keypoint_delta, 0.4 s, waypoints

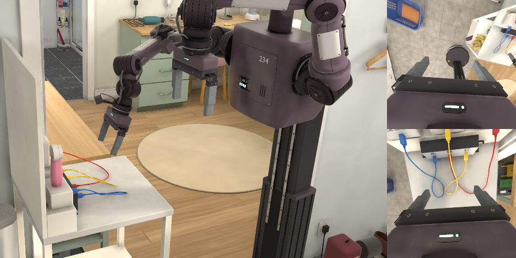R -233 799 1643, -30 94 -17, -49 0 87, 110. L 29 441 1163, 0 100 0, -61 0 79, 110. Base. Camera 968, 3 40 92, 100 -7 0

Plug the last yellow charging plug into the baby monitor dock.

done
